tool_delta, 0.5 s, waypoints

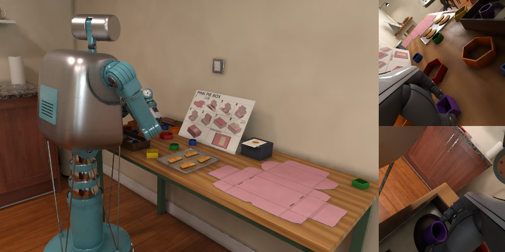R -407 532 1658, 0 100 0, -83 0 57, 30, tips 15 15 124, 15 78 125, 6 43 69. L -187 539 1776, 0 100 1, -68 -1 73, 14, tips 15 -25 124, 15 -65 125, 7 -44 71. Base. Camera 562, 1 28 96, 100 -4 0

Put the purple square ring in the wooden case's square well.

R501500487500500501501t500499500i500500500m500501505 L500500500500500500486t501486497i502512496m500500494 B500500500
